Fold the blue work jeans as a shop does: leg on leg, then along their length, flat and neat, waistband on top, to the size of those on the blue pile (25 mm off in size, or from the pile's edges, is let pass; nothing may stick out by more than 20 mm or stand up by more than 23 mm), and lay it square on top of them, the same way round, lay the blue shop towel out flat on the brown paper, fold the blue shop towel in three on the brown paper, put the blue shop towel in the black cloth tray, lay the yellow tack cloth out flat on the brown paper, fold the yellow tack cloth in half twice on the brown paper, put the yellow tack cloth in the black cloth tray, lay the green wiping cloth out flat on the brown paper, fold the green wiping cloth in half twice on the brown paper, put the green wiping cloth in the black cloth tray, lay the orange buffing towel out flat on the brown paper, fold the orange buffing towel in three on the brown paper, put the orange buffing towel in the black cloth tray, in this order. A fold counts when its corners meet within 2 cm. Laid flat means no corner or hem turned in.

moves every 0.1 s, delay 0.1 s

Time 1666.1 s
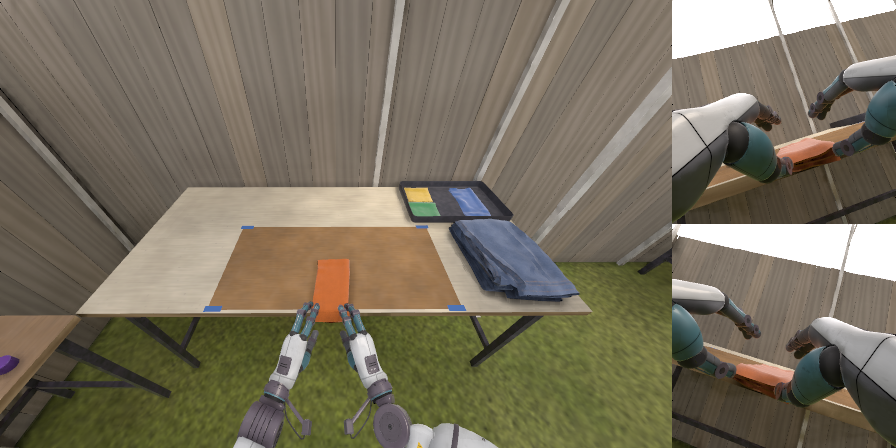C542 R505685328461555573500420560067t522548653i530635651m506636656e620643214 L481685328538555574500580440071t522449652i531359649m506357653e425649168 E500542

R500523510504500500500 L500523510504501500500
R500520515502500500500t500501500i500502500m500503499 L499520515
R500517519t500501500i500501500 L500516518
R500514520i500501500 L500513520
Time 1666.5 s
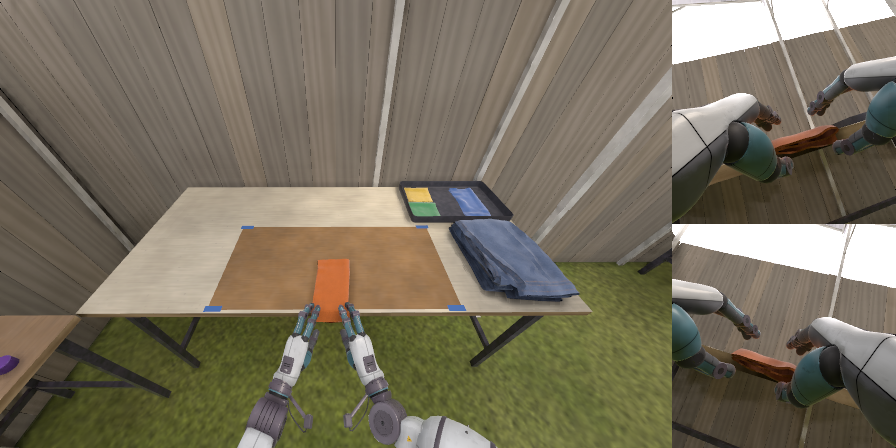C542 R505695333461551577500417555072t522549652i531640649m505643653e616646220 L481694333539551576500583444071t522449652i531359649m506357653e426653175 E500542

R500506523 L500507523
R500501523 L499501522
R500499515i500502499 L499499514
hold
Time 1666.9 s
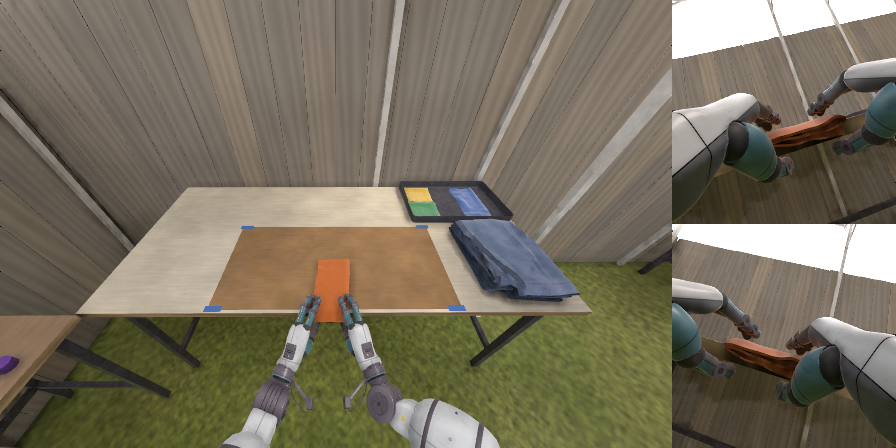C542 R505697343461551577500417556071t522550652i531639650m506643653e613648226 L481697342539552576500583444071t522449652i531359649m506357653e427657184 E500542

hold
R501499499
hold
hold
